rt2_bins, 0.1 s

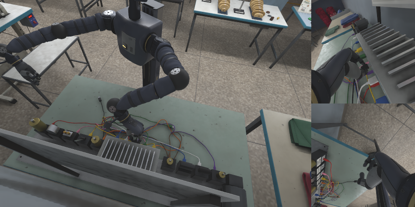R 656 -243 154, -24 91 -34, 9 -33 -94, 10, tips 18 29 107, 18 65 108, 6 43 74, -10 41 66, -22 40 59. L 519 449 116, 25 20 -95, 40 -91 -8, 3, tips 15 -34 124, 16 -60 125, 7 -45 63, -10 -43 56, -22 -41 51. Base. Camera 684 677 862, -46 -34 -82, -65 76 5

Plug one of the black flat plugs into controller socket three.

0 128 128 128 128 128 128 227 128 128 128 128 128 128 128 128 128 128 128 128 128 128 128 129 128 129 128 128 128 255 128 128 128 128 128 128 128 128 128 128 128 128 128 128 128 128 128 128
